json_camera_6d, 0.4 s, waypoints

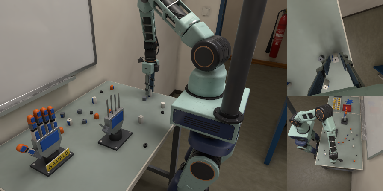R 37 -33 1305, -1 88 48, 49 -42 77, 39. Base. Camera 644, 1 -88 -48
{"arm": {"position": [0.037, -0.033, 1.305], "rotation": [-0.873, -0.239, 0.425, 0.487, -0.415, 0.768], "gripper": 0.039}, "base": [0.000, 0.000, 0.000]}

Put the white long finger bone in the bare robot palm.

{"arm": {"position": [0.037, -0.033, 1.305], "rotation": [-0.873, -0.240, 0.424, 0.487, -0.416, 0.768], "gripper": 0.000}, "base": [0.000, 0.000, 0.000]}
